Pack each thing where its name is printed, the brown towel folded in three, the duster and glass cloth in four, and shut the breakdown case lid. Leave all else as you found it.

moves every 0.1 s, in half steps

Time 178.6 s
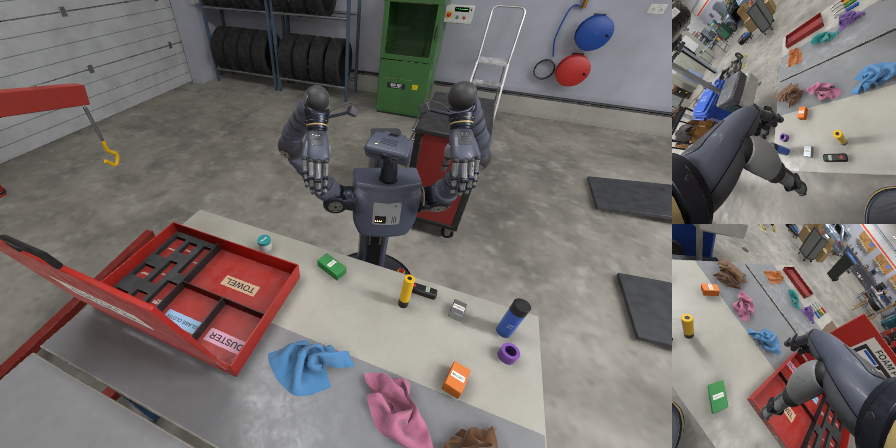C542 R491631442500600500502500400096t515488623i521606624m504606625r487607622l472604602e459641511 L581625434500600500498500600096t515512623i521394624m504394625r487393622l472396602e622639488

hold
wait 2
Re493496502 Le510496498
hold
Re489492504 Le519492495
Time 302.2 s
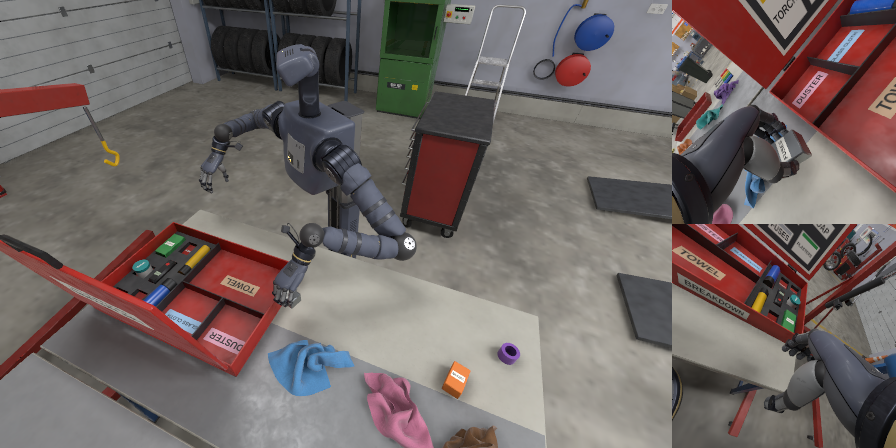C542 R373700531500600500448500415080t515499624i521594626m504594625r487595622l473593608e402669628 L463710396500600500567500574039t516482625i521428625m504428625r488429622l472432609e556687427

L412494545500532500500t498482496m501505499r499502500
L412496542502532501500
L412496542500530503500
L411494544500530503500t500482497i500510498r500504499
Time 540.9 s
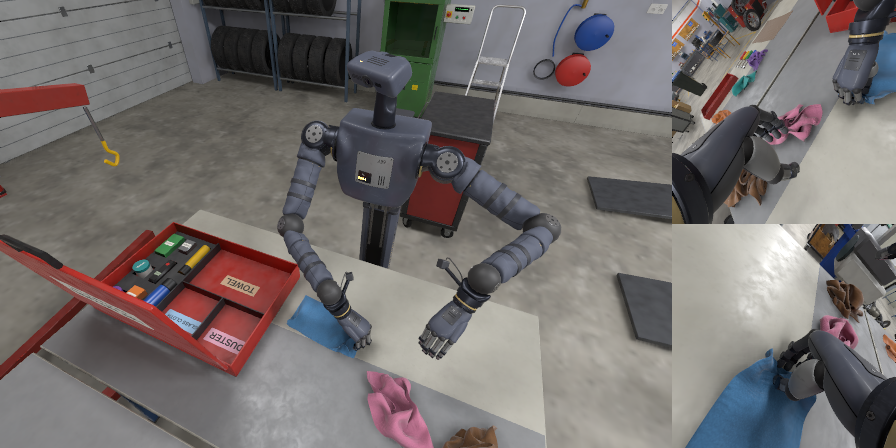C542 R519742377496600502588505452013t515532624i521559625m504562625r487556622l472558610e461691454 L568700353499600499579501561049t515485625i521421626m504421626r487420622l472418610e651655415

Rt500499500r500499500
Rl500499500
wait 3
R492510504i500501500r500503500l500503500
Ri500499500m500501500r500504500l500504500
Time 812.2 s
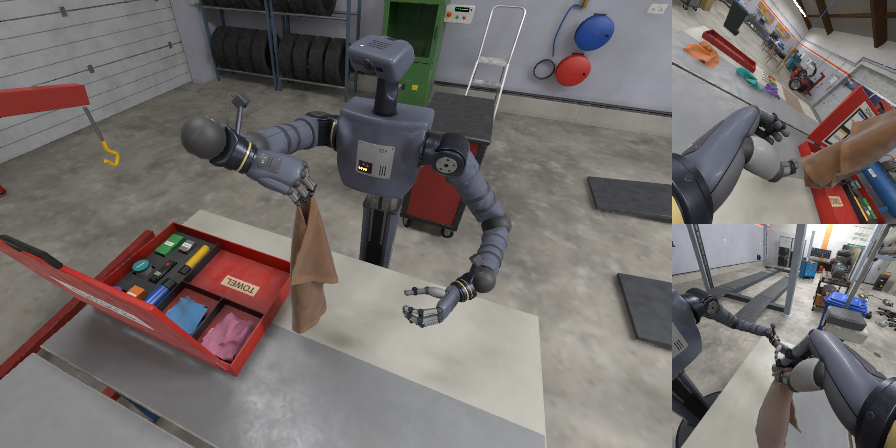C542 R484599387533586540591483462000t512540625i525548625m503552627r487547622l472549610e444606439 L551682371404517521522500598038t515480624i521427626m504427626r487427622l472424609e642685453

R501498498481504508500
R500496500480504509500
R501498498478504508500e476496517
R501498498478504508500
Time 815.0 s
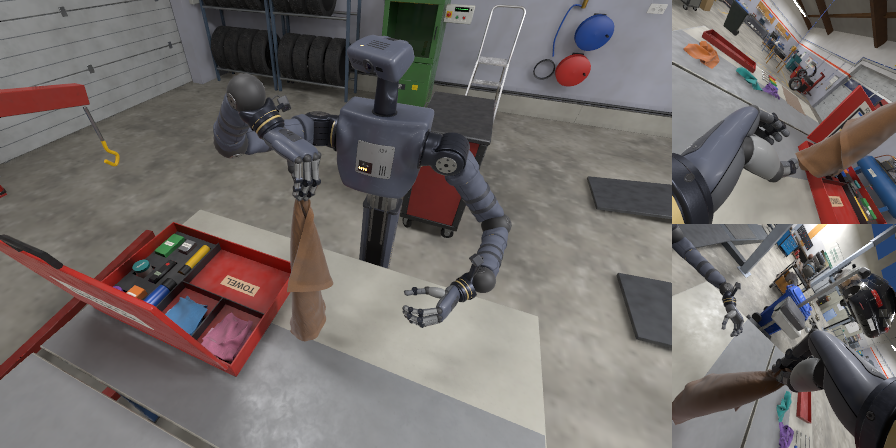C542 R485599382506595470591483462000t512540625i525547625m503552627r487547622l472549610e426607453 L551682371404517521522500598038t515480624i521427626m504427626r487427622l472424609e642685453

hold
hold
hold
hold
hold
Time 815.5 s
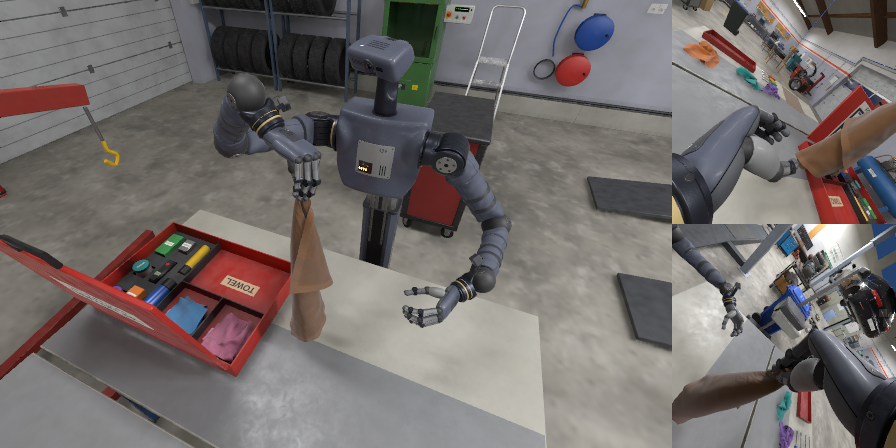C542 R485599382506595470591483462000t512540625i525547625m503552627r487547622l472549610e426607453 L551682371404517521522500598038t515480624i521427626m504427626r487427622l472424609e642685453

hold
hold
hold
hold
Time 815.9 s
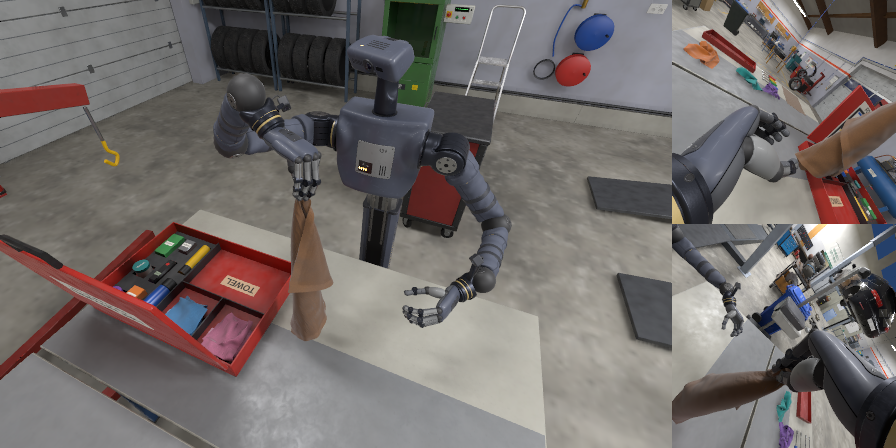C542 R485599382506595470591483462000t512540625i525547625m503552627r487547622l472549610e426607453 L551682371404517521522500598038t515480624i521427626m504427626r487427622l472424609e642685453

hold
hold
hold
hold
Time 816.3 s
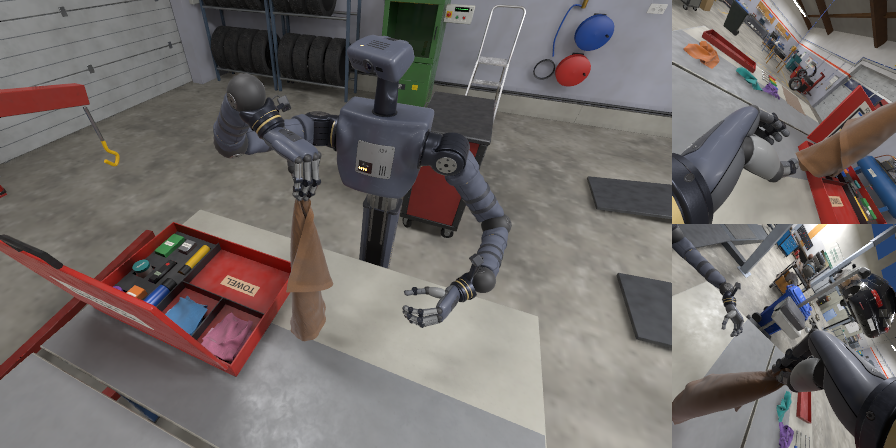C542 R485599382506595470591483462000t512540625i525547625m503553627r487547622l472549610e426607453 L551682371404517521522500598038t515480624i521427626m504427626r487427622l472424609e642685453

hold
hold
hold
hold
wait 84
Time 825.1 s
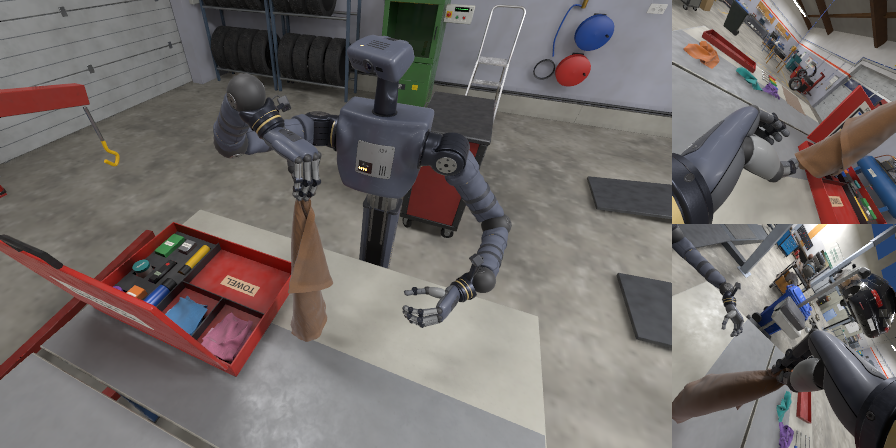C542 R485599382506595470591483462000t511541625i524547625m503553628r487547622l472549610e426607453 L551682371404517521522500598038t515480624i521427626m504427626r487427622l472424609e642685453

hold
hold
Ri495489495
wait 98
R499500502499498502500 L498498499500502500500
R500498503499496502500 L497496495498506499500i500499500m500499500r500499500
R499498504500494500500 L490492490498512499500
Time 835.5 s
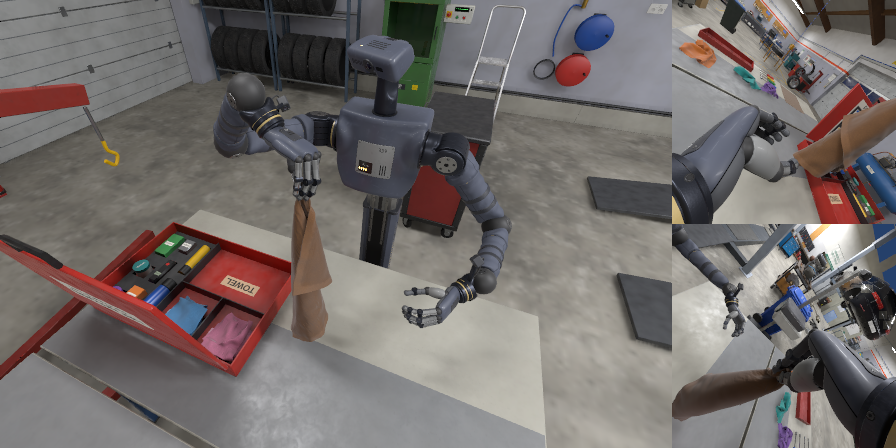C542 R485599383506595470592483464000t510540625i524547625m503554628r487547622l472549610e426607453 L550681370405518524525500597038t515480624i521427626m504427626r487426622l472424609e642685451

R499500507500490500500 L486488486498516499500t500501500l500499500
R498500509500488500500 L482484481497520497500
R498500509500488500500 L478480477495526496500i500499500m500499500r500499500l500499500
R498500512501486498500 L476478476498528496500
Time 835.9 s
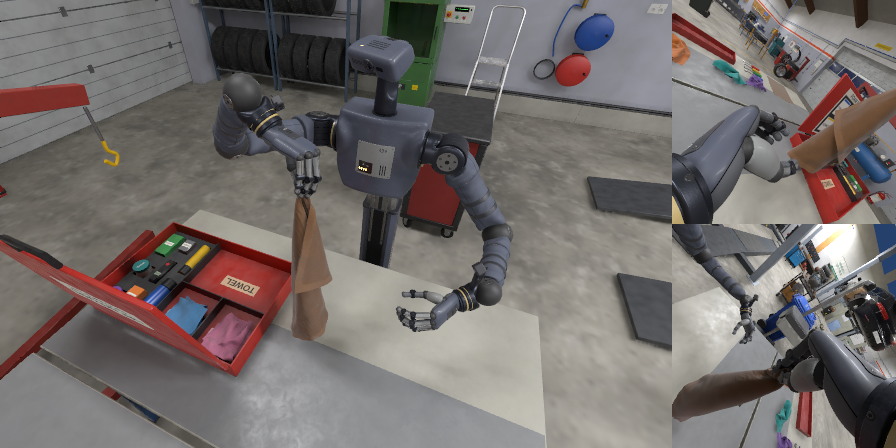C542 R485599385508595470595483472000t510540625i524547625m503554628r487547622l472549610e426608453 L546677366411520540541502591040t515481624i521426626m504426626r487425622l472423609e638685440

R498500512503486500500 L476478476498528496500t500501500r500499500l500499500
R498500512502486501500 L476478476495528496500
R500498510500486500500 L476478476495528496500t500501500i500499500m500499500r500499500l500499500
R500500510500486500500 L475478477497528495500t500501500
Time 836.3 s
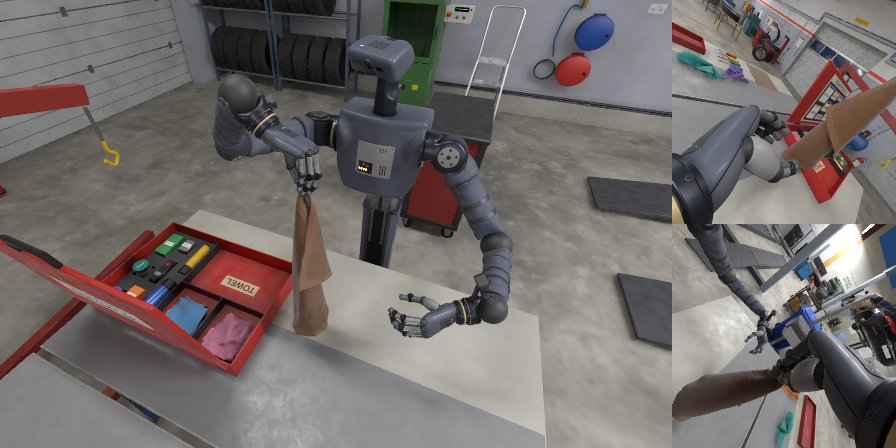C542 R485599387512595472597483482000t510540625i524547625m503554628r487547622l472549610e427609452 L541673362422524558560502580041t515481624i521425626m504425626r487424622l472422609e630682424

R498500512500486500500 L473478476497528497500t500501500r500499500l500499500
R498500512500486500500 L474478479497526497500
R498498512500486500500 L474480481495524496500
R498498512500486500500 L474480487495522496500
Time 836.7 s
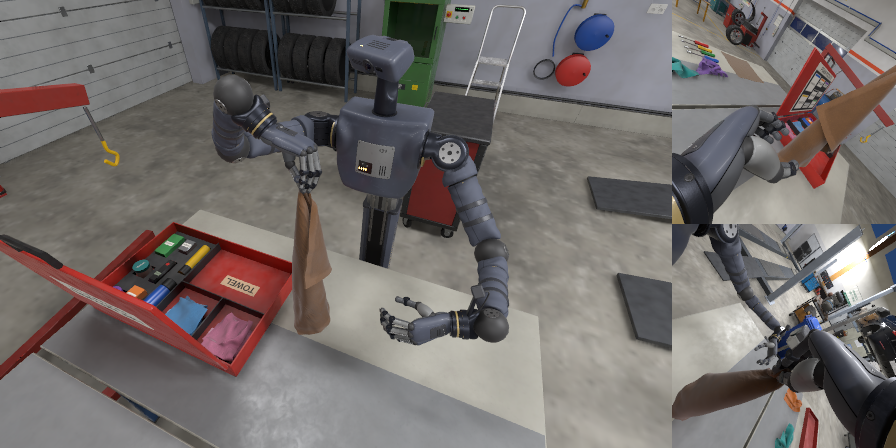C542 R484599389514595473598483493000t510540625i524547625m503553628r487547622l472549610e427610451 L536669358435527571574503567042t515482624i522424626m504424626r487424622l472422609e620677410

R500500510500488500500 L474482494497518497500
R500500510500488500500 L476486501500512497500
R498498512500486500500 L477488507500510497500
R500498513500486500500 L477486507498508499500
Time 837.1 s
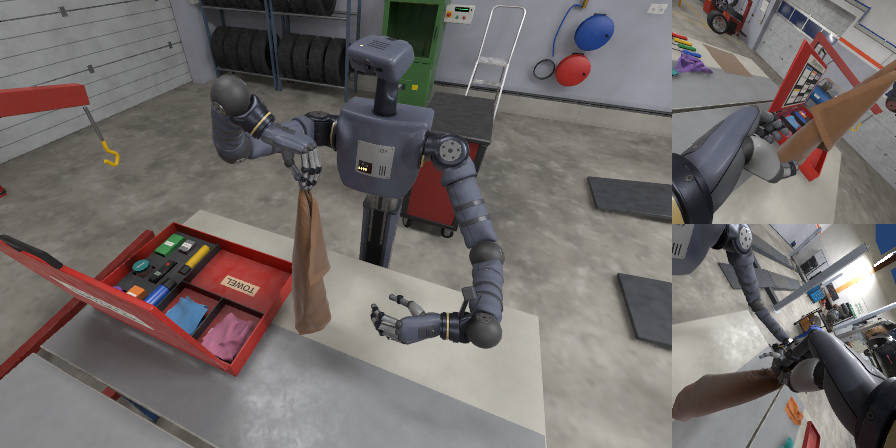C542 R484599392517595475599483503000t510540625i524547625m503553628r487547622l472549610e428610450 L531665358443529577581502559042t515482624i522424626m504424626r487424622l472422609e613673404

R501500511500486500500 L475488508498508499500
R498500512502486501500 L474488510498508499500
R497500510502486501500 L474488507498508499500
R500500510500486500500 L474488507500508500500
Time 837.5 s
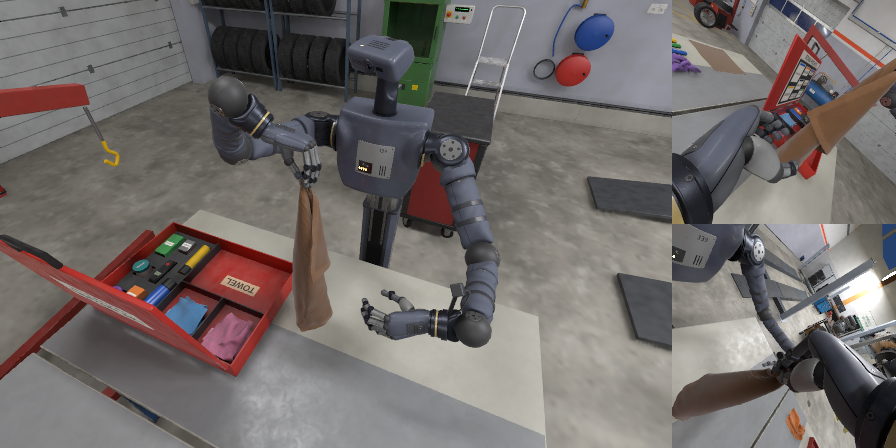C542 R484599394519595477598483513000t510540625i524547625m503553628r487547622l472549610e429611449 L525663360448530580584502554042t515482624i522424626m504424626r487424622l472422609e608672401

R500500510500486500500 L475488508500508500500
R498498512500486500500 L475488508498508499500
R498498512500486500500 L475486508498508499500
R498500512500486500500 L475488508498508499500
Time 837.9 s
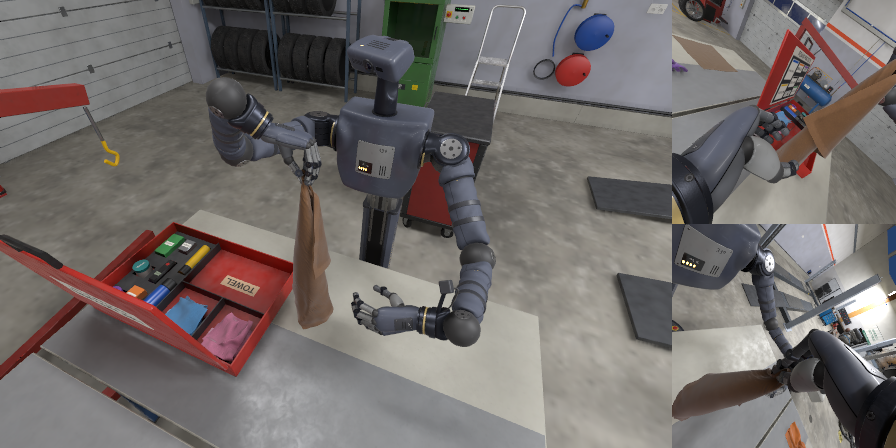C542 R484599396522595479596483523000t510540625i524547625m503553628r487547622l472549610e430611448 L520660362454531583588502548042t515482624i522424626m504424626r487424622l472422609e603670399

R500500510500488500500 L475488508498510499500
R500500510500486500500 L475488508498510499500
R500498510500486500500 L475488508498508499500
R500498510500486500500 L474488510498508499500
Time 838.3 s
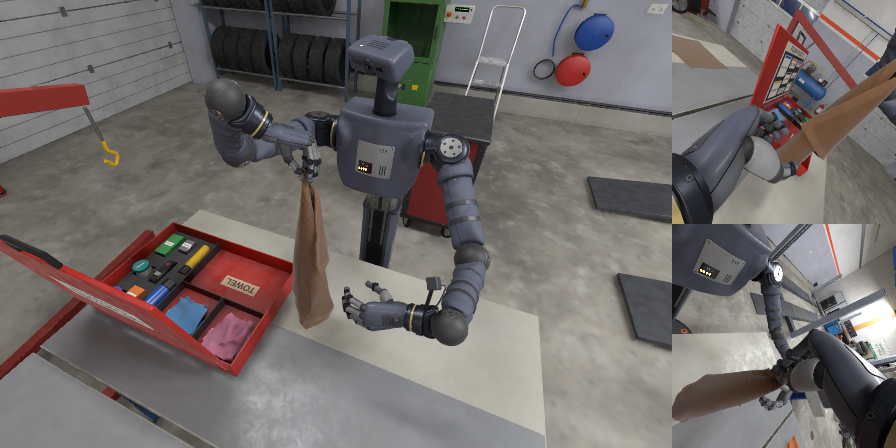C542 R484599398524595481593483533000t510540625i524547625m503553628r487547622l472549610e431611447 L515658364460532586591501542042t515482624i522424626m504424626r487424622l472422609e598667396

R501498511502486501500e504492498 L475486508500508500500
R500500513502486501500e500492503 L475488508500508500500
R498500512500488500500e499490502 L475488508498508499500
R497500510500486500500e498492506 L474488510498508499500
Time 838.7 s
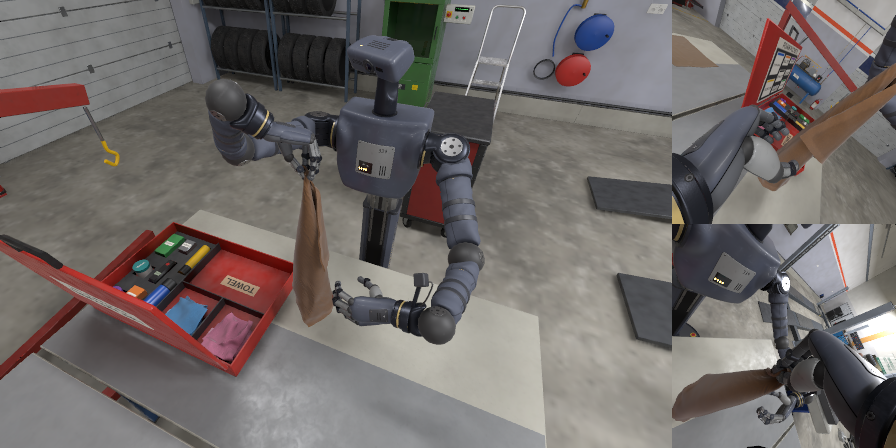C542 R484599401525595484590483541000t510540625i524547625m503553628r487547622l472549610e431610447 L510656365465532588593501537042t515482624i522424626m504424626r487424622l472422609e592665394

R498500509500486500500e500490503 L475486508498508499500
R500498510500486500500 L475488508498508499500
R501498511500486500500 L475488508498508499500
R501500511500486500500 L475490508498508499500
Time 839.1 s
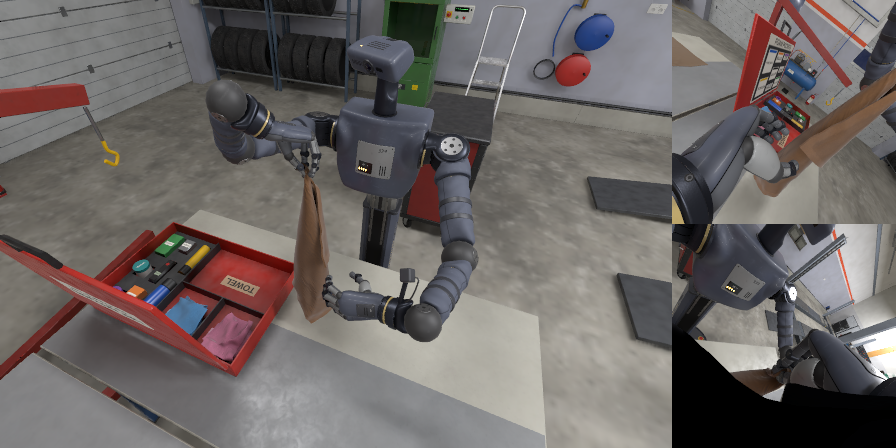C542 R484599403527595487584483552000t510540625i524547625m503553628r487547622l472549610e432609447 L504653367471534590595500530042t515482624i522424626m504424626r487424622l472422609e586662392

R500500510500486500500 L477488510498508499500
R498500509500488500500 L481490508500508500500
R498498509500490500500e501492498 L483492505500506500500
R499498507e497492503 L489494504
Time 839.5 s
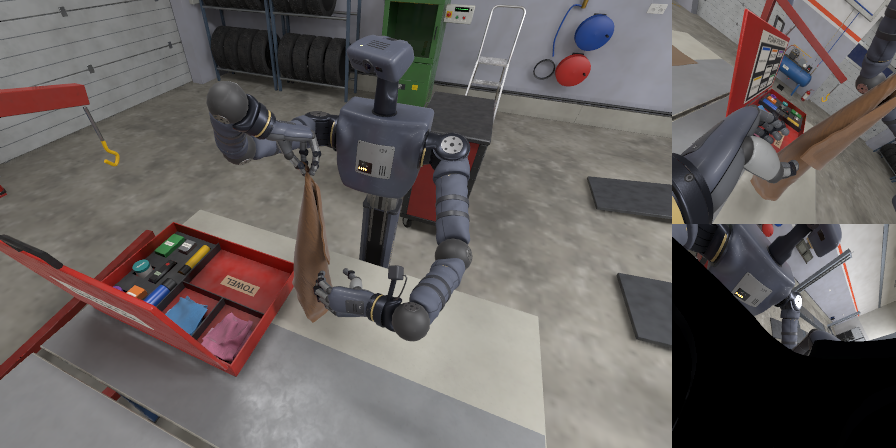C542 R483599405528595489580483558000t510540625i524547625m503553628r487547622l472549610e433608446 L501651369476534591597500526042t515482624i522424626m504424626r487424622l472422609e581658391

R502500504500496500500e497494503 L495496503
L499498502500502500500
hold
L500500500
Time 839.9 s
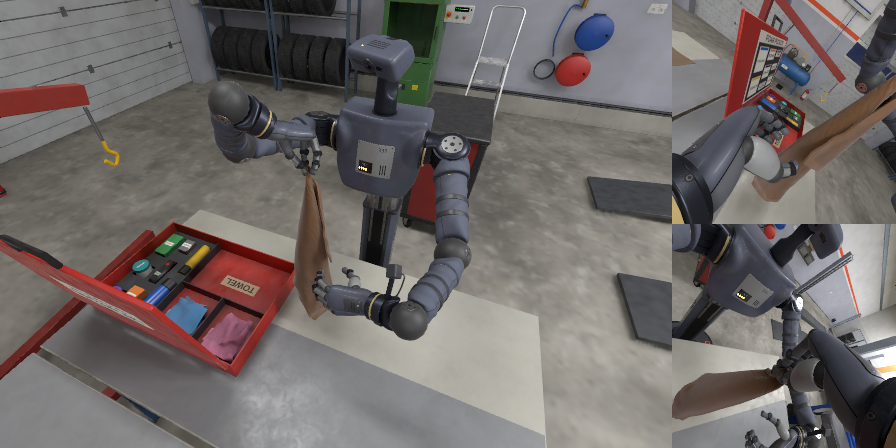C542 R484599405528595490578483560000t511540625i524547625m503553628r487547622l472549610e433608447 L500651369477534591597500524042t515482624i522424626m504424626r487424622l472422609e580658391

hold
hold
hold
hold
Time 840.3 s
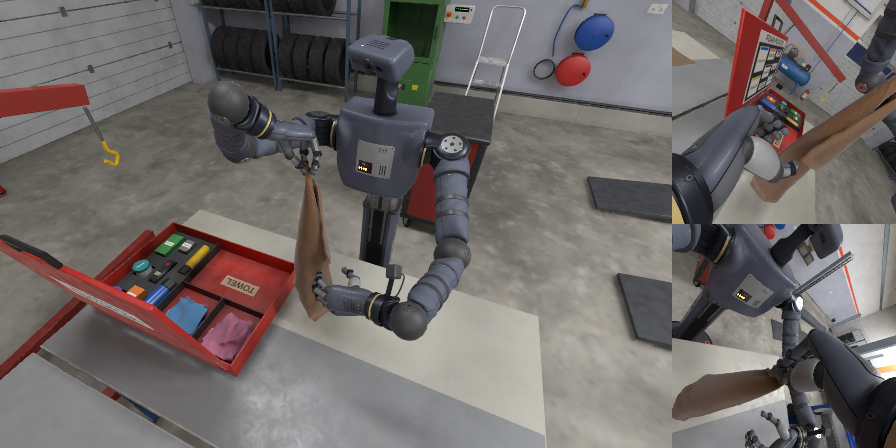C542 R483599405528595490578483560000t510540625i524547625m503553628r487547622l472549610e433608447 L500651369477534591597500524042t515482624i522424626m504424626r487424622l472422609e580658391

L500500500
hold
hold
hold
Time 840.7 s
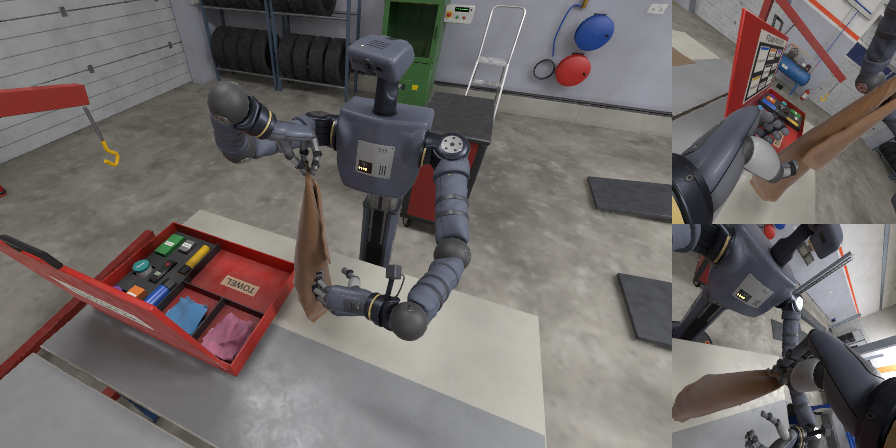C542 R483599405528595490578483560000t510540625i524547625m503553628r487547622l472549610e433608447 L500651369477534591597500524042t515482624i522424626m504424626r487424622l472422609e580658391

hold
hold
hold
hold
hold
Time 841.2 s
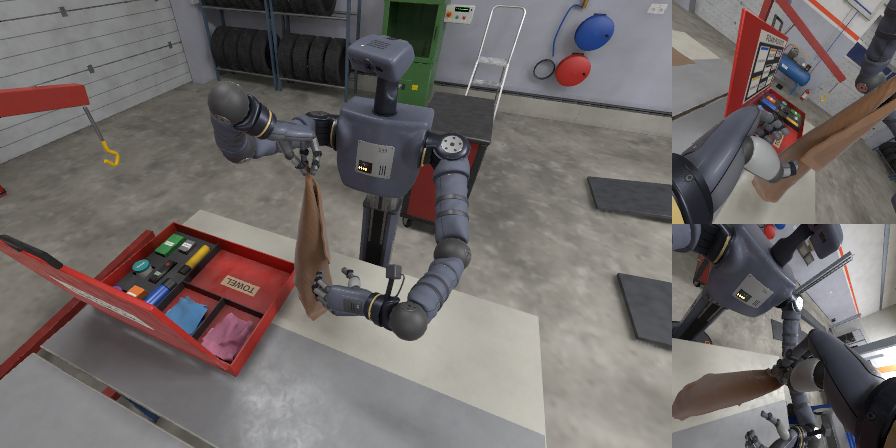C542 R483599405528595490578483560000t510540625i524547625m503553628r487547622l472549610e433608447 L500651369477534591597500524042t515482624i522424626m504424626r487424622l472422609e580658391

hold
hold
hold
hold
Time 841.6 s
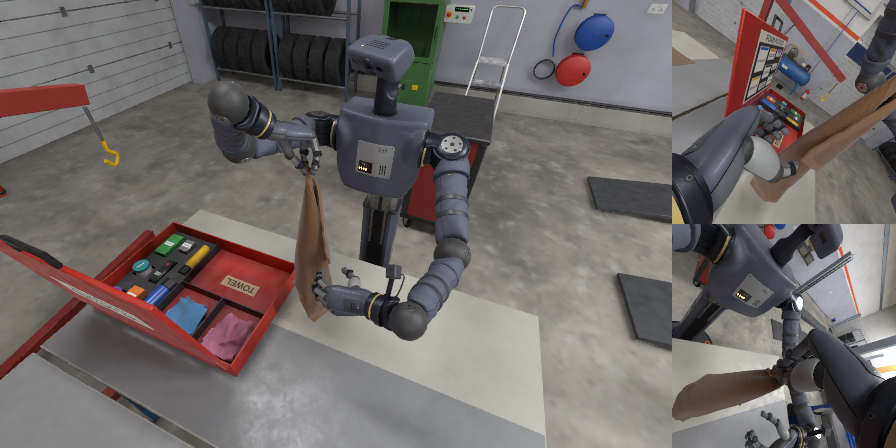C542 R483599405528595490578483560000t510540625i524547625m503553628r487547622l472549610e433608447 L500651369477534591597500524042t515482624i522424626m504424626r487424622l472422609e580658391

hold
hold
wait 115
L498502512500502500500t500499500i499501500m500501500r500501500l500501500
L496506520500506500500i499502500r500502500l500503500
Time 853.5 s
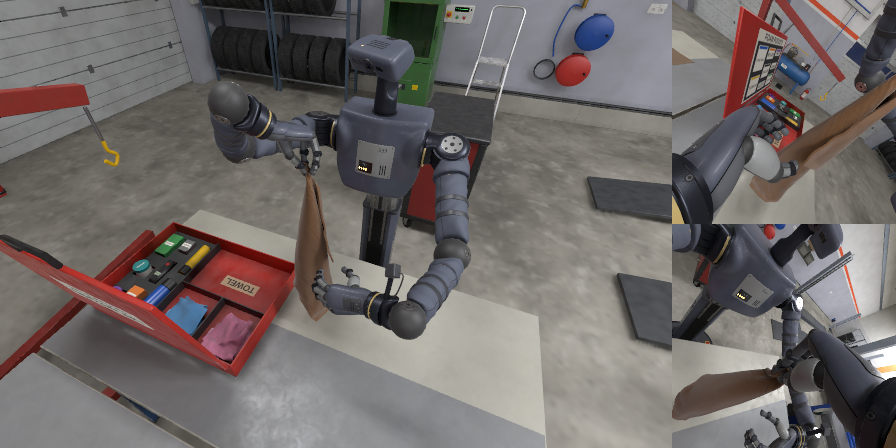C542 R483599405528595490578483560000t510540625i524547625m503554628r487547622l472549610e433608447 L500651371478534591597500523042t515482624i521425626m504425626r487424622l472422609e580658391

L496508525500508500500t500494499i500504499m500502499
R499498502 L493508528500508500500t500497500i500503500m500503500r500503500
L493510531500508500500t500494499i500504499m500502499l500502500
L493510531500508500500t500499500i500502500m500503500r500503500l500503500
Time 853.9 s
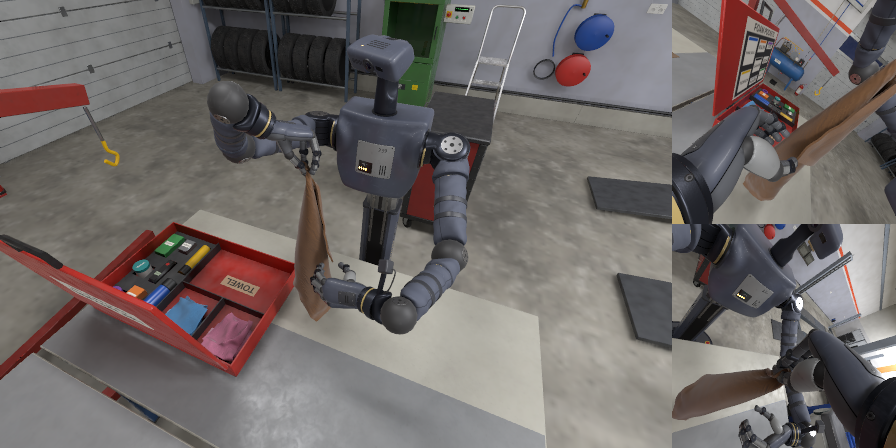C542 R483599405528595490578483560000t510540625i524547625m503554628r487547622l472549610e433608447 L499653376483534592598500518034t515477624i521429625m504427625r487427622l472425609e579661393

L496508527500508500500t500497500i500502500m500501500e503508503
L496508527499508502500t501490498i500505499m500503499
L498506524t500498500i500501500m500501500
L498506522t500503501i500498501
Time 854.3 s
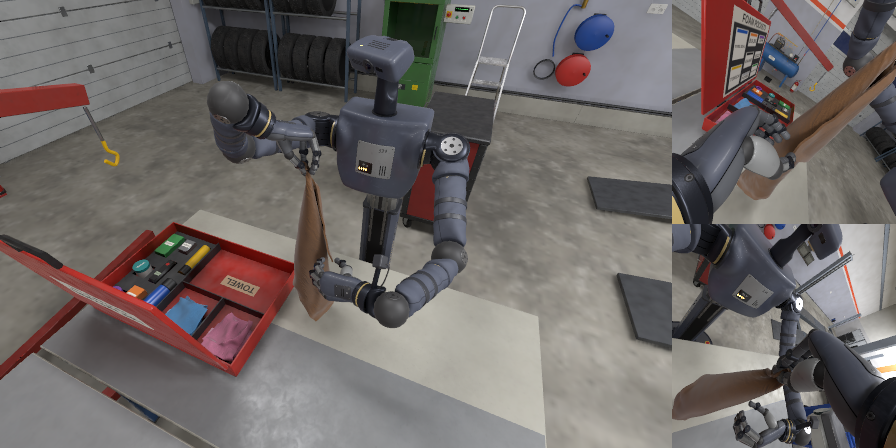C542 R483599405528595490578483560000t510540625i524547625m503554628r487547622l472549610e433608447 L498655382488534593599501513025t516472623i521432625m504430625r487429622l472427609e580663394

L501506518i500497501
L501506518
L501508518
L501506518
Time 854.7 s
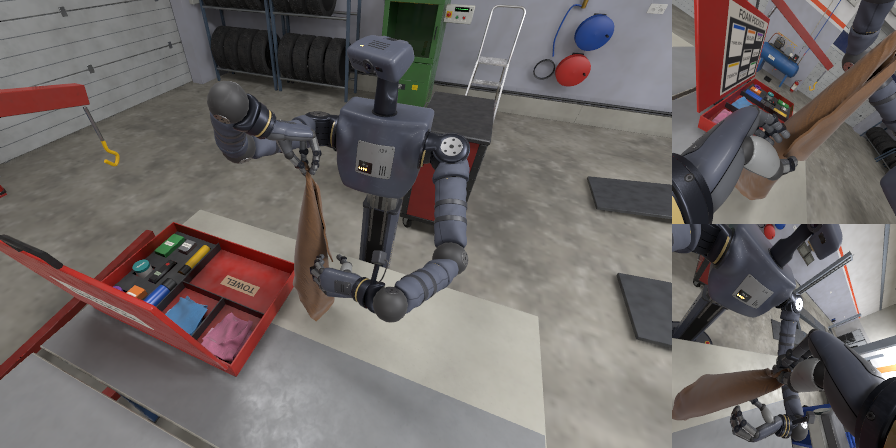C542 R483599405528595490578483560000t510540625i524547625m503554628r487547622l472549610e433608447 L498656386487534593599501513031t515476624i521430626m504430625r487429622l472427609e582667396

L501506518
L499506520
L499506517
L500504516
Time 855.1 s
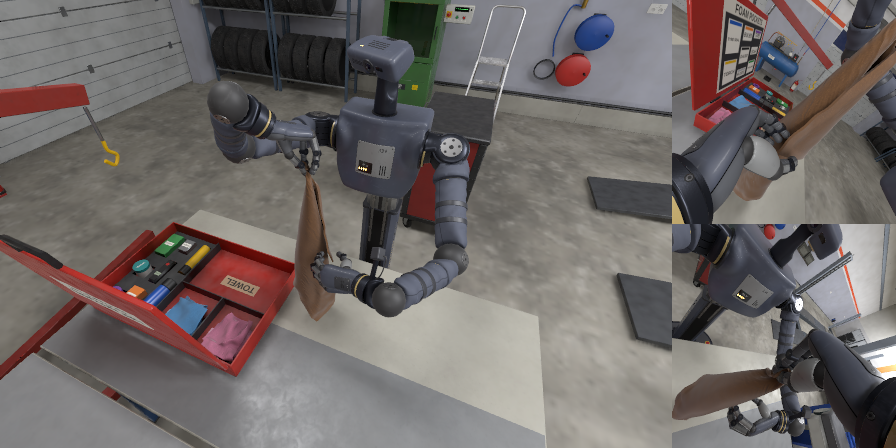C542 R483599405528595490578483560000t510540625i524547625m503554628r487547622l472549610e433608447 L498658390487534593599501513031t515476624i521430626m504430625r487429622l472427609e583669397

L501502508
hold
L500500500
hold
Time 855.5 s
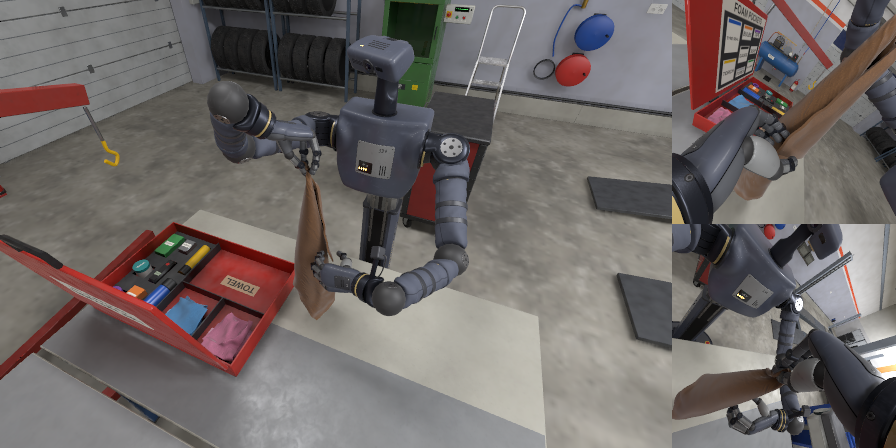C542 R483599405528595490578483560000t510540625i524547625m503554628r487547622l472549610e433608447 L498658391487534593599501513031t515476624i521430626m504430625r487429622l472427609e584670398

hold
hold
hold
hold
hold
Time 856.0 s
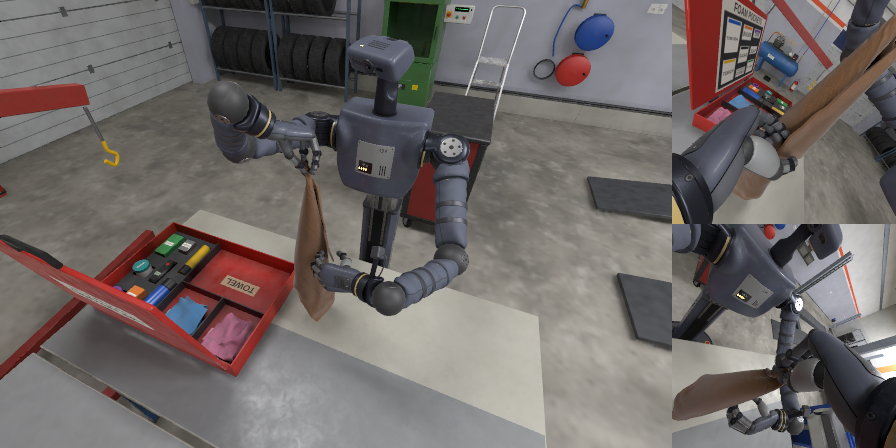C542 R483599405528595490578483560000t510540625i524547625m503554628r487547622l472549610e433608447 L498658391487534593599501513031t515476624i521430626m504430625r487429622l472427609e584670398

hold
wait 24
Lt500494500i500506500m500504500r500505500l500505500
hold
Li500506500m500505500r500505500l500505500
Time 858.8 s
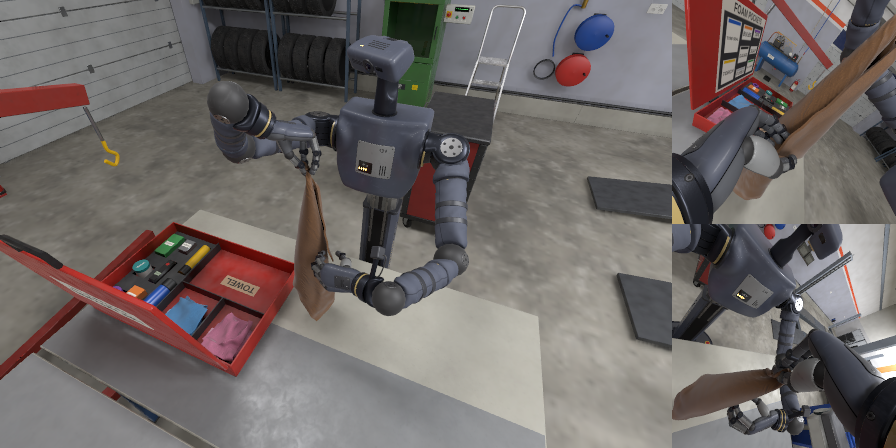C542 R483599405528595490578483560000t510540625i524547625m503554628r487547622l472549610e433608447 L498658391487534593599501513026t515473625i521433626m504432625r487431622l472430609e584670398

Lt500495500i500506500m500505500r500505500l500506500
Li500506500m500505500r500505500l500506500
Lt500496500i500506500m500505500r500505500l501506500
Lt499495500i500506500m500505500r500505500l501506500
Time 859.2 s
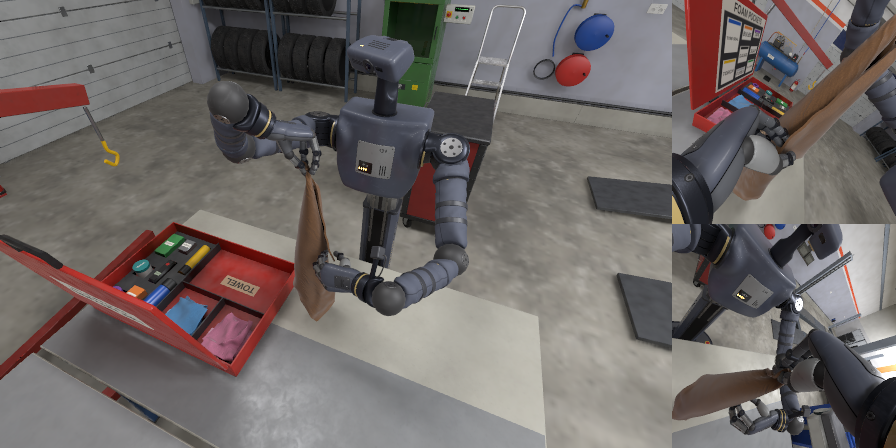C542 R483599405528595490578483560000t510540625i524547625m503554628r487547622l472549610e433608447 L498658391487534593599501513013t516468625i521440626m504438625r487438622l472437609e584670398

Li500506500m500505500r500505500l500506500
Lt500495500i500507499m500505500r500506500l500506500
Lt500495500i500507499m500505500r500506500l500506500
Lt500494500i500506499m500505500r500506500l500506500
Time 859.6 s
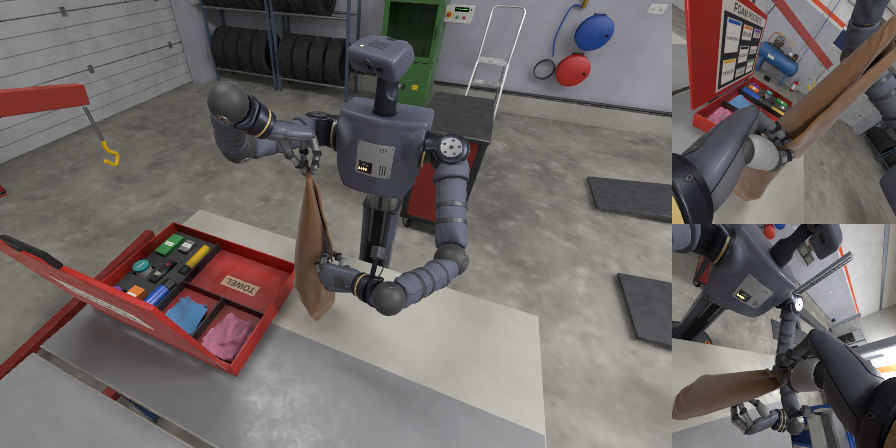C542 R483599405528595490578483560000t510540625i524547625m503554628r487547622l472549610e433608447 L498658391487534593599501513003t515463625i521447626m504444625r487444622l472445610e584670398

Lt500493499i500506498m500505500r500506500l500506500
Li500504499m500505500r500506500
Lt500496499m500505500
Lt500491497i499506498m501501499
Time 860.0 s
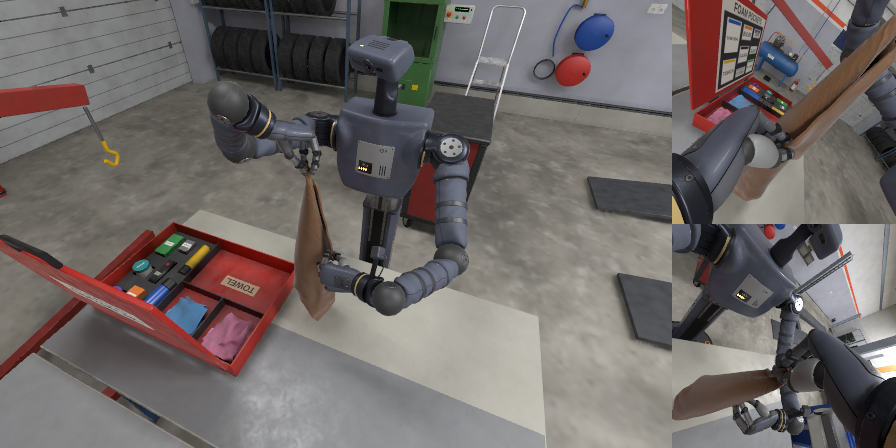C542 R483599405528595490578483560000t510540625i524547625m503554628r487547622l472549610e433608447 L498658391487534593599501513000t515463626i522447626m503450626r487452622l472451610e584670398

Lt501482494i498511496m501503498
Lt502473490i498515494m501505497
Lt503471488i498517493m500507496
hold
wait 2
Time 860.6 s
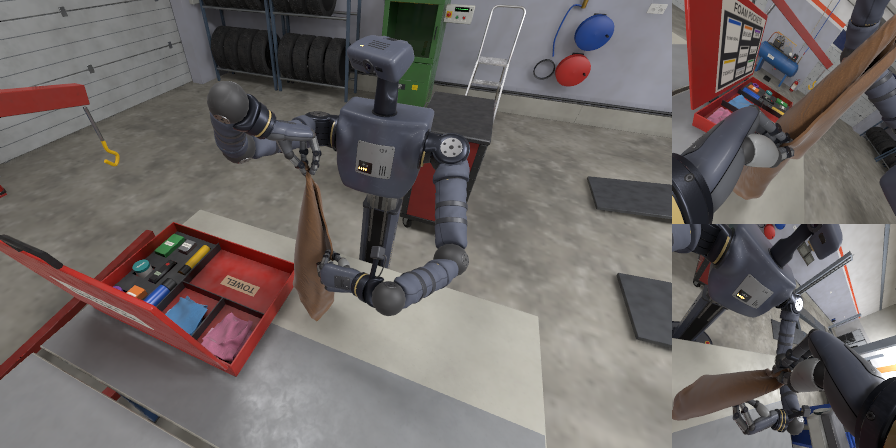C542 R483599405528595490578483560000t510540625i524547625m503554628r487547622l472549610e433608447 L498658391487534593599501513000t515460625i522447626m503450625r487453622l472451610e584670398

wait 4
R502500501500504500500 L503498500498498499500
R502500501500508500500 L504498498498494499500
R499500502503516500500 L507496498498490499500
R499498502503522500500 L513496497497486497500
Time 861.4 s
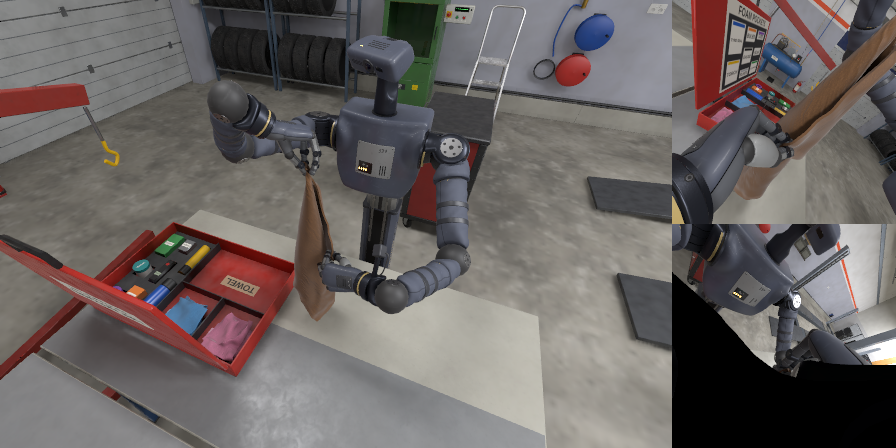C542 R483599405528595489581483556000t510540625i524547625m503554628r487547622l472549610e431608448 L498658390485535592599500516000t515460625i522447626m503450625r487453622l472451610e586671398

R499498502503528500500 L518494497497480497500
R499498502504534498500 L519490495497476497500
R500500500504536498500 L519490495495474496500
R500500500504534498500e473500527 L521490496494474498500
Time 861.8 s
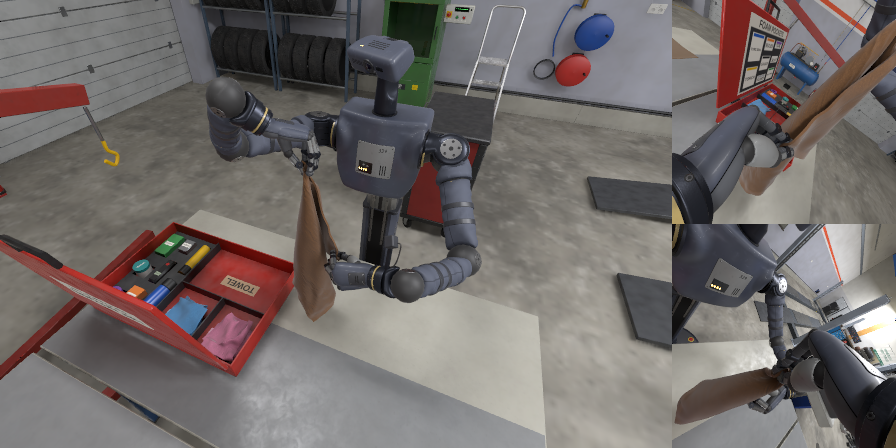C542 R483599405526596486591481536000t510540624i524547625m503554628r487547622l472549610e426610453 L501656389472538588595499531000t515460625i522447626m503450625r487453622l472451610e596673400

R499500502506534499500 L522490495494472498500
R499498502506536499500 L523486493495472496500
R500498500504534498500 L525486494495474496500
R500498500504534498500 L526484493495474496500
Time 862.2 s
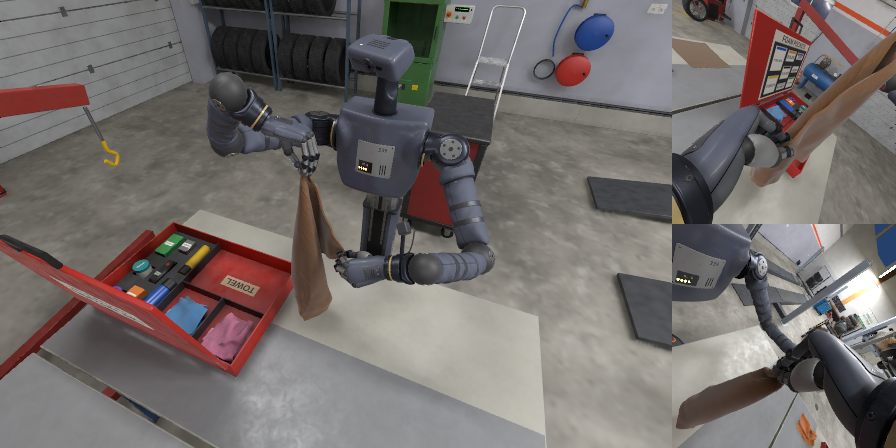C542 R483599405521596483598479507000t510540624i524547624m503554628r487547622l472549610e421610459 L506654387453543577585498552000t515460625i522447627m503450625r487453622l472451610e606673402

R499500502504534498500 L526484493494472498500
R497500500503534497500e478496534 L526482493494472498500
R497500500504534495500i496489495 L526480493495474496500
R497498500504534495500 L526480493494476495500
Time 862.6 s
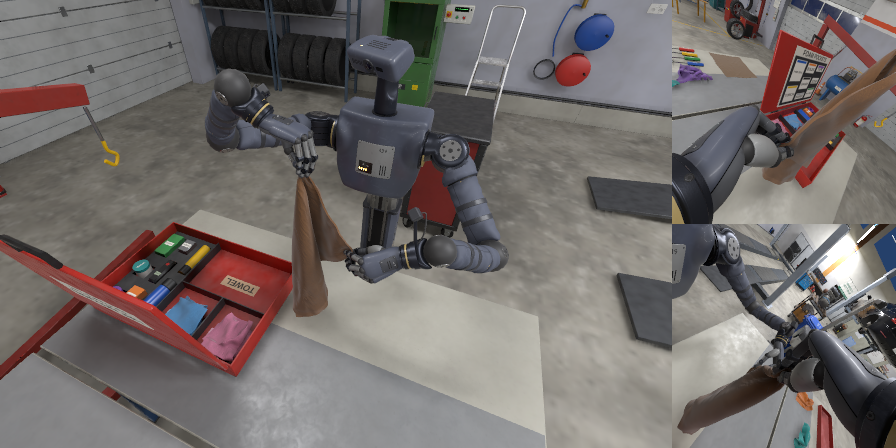C542 R482599405519596481596478484000t509540624i523546624m503554628r487547622l472549610e416609465 L511650385441547566574499567000t515460625i522447627m503450625r487453622l472451610e616672405

R497500500504534495500 L526478493491476495500
R497500500505534494500 L526476493489478494500
R499500502505534494500 L525472494486482492500
R497500500504536495500 L525468494483484489500
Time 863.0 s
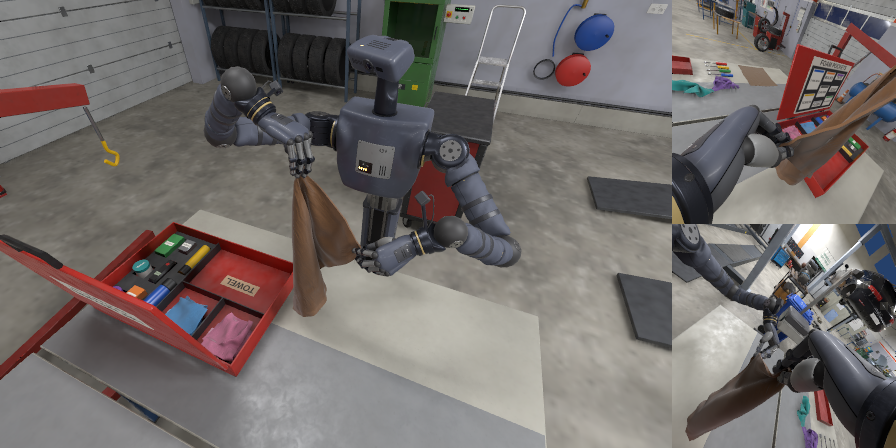C542 R482599405518596480586475456000t509541624i523546624m503554628r487547622l472549610e413608471 L517645383433555549560502580000t515459625i522447627m503450625r487453622l472451610e624667405

R498500499504536495500 L525466494480486486500
R498498499504534495500e491482527 L525466494479488485500
R497498500502534494500 L523464493480490486500
R496500499501534493500 L522464495480490486500
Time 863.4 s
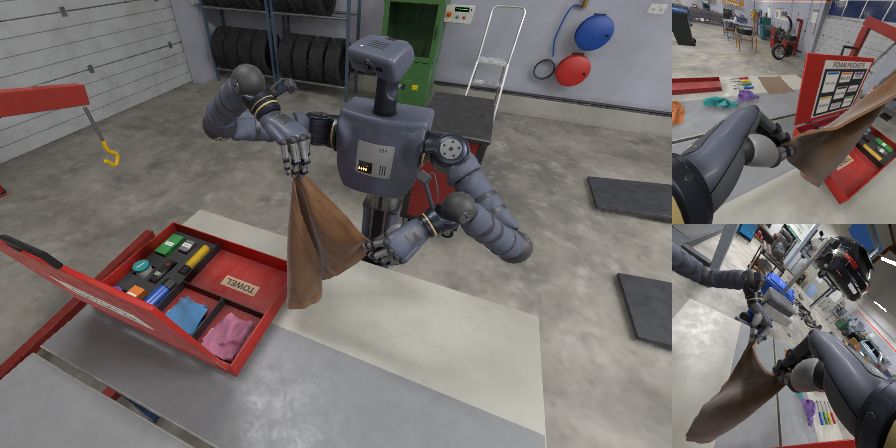C542 R481599404516596478573474437000t509541624i523546624m503554628r487547622l472549610e411605476 L522639381435567535553508584000t515459625i522446627m503450625r487453622l472451610e627659402

R496502499500534490500 L521462496479490485500
R496500502500534490500 L520462498479488485500
R496500502499532492500 L518460497480488486500
R496500499499532492500 L517458498482490488500
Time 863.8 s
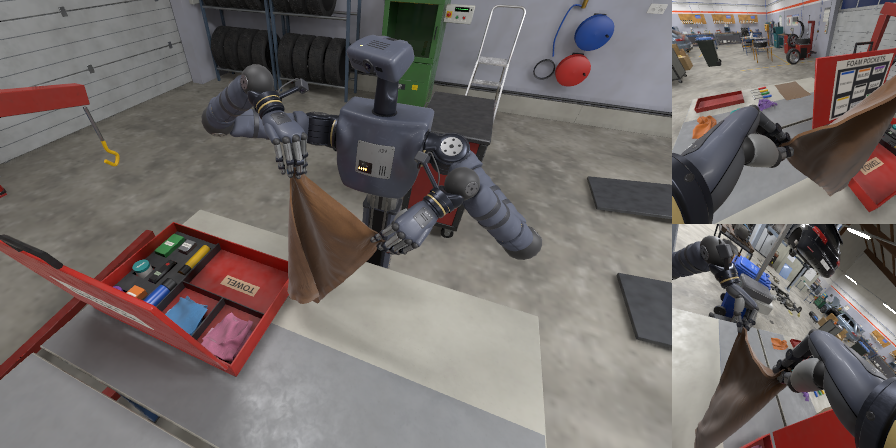C542 R480599404517595474550469419000t509541624i523546624m503554628r487547622l472549610e410604481 L527630379441579516546517587000t515459625i522446627m503450625r487453622l472451610e627651398

R496500499499534492500m502486494 L516458500483490486500
R496500499499534492500 L513458500481490485500
R496500499498534490500 L511456499480490486500
R494500501498534490500 L510456500482490488500
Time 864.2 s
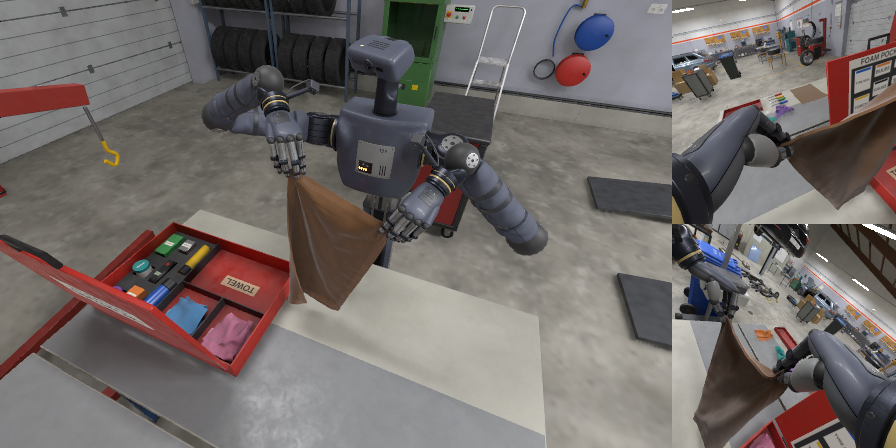C542 R479599404516594470528466410000t510541624i523546624m506554629r487547622l472549610e409602484 L530622378448585502542524587000t515459625i522446627m503450625r487453622l472451610e625641393

R494502501498534490500m499486493 L509456502482490488500
R496500499496534489500e501482511 L509456502482492488500
R496500499496532489500 L506456502482492488500
R494500501495532491500 L505456504484490487500
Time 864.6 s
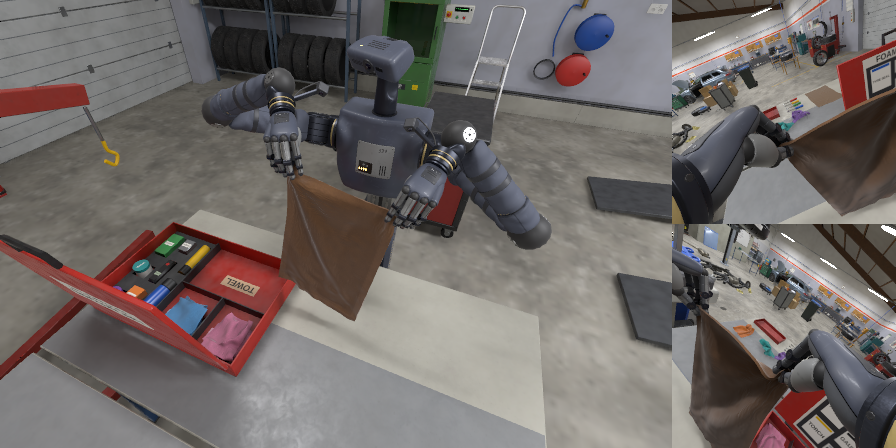C542 R478600403515591462499462407000t508541624i523546624m504554629r487547622l472549610e410599486 L532611378457589485539533586000t515459625i522446627m503450625r487453622l472451610e620632389

R494502501495534491500 L502456504484490487500
R493500499495534491500 L501458506485492490500e491444495
R494502498493530492500 L502464504486494492500e497446500
R496500499494524495500 L503472503489494494500e499458502
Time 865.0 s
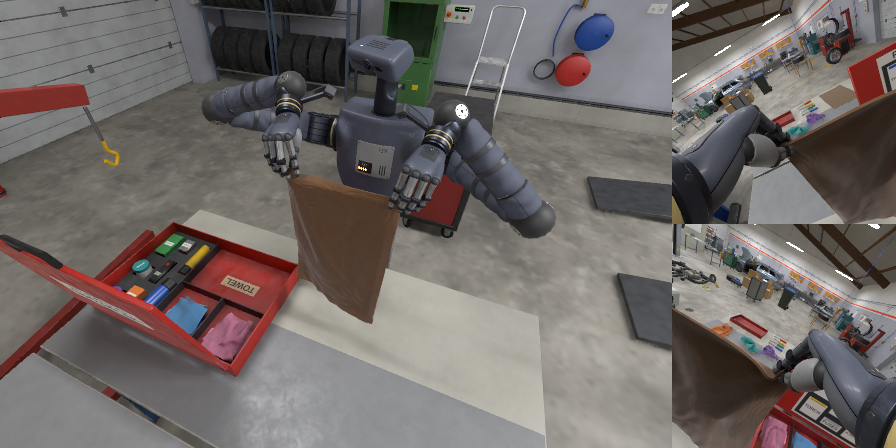C542 R476600403512589456476460412000t508541624i523545624m504554629r487547622l472549610e411596484 L533603378465590473536539585000t515459625i522446627m503450625r487453622l472451610e617620388

R498500499497518497500 L502482501493496497500e502468504
R498502499498510499500 L500488500495498496500e507478503
hold
R497500500500502500500 L500498500
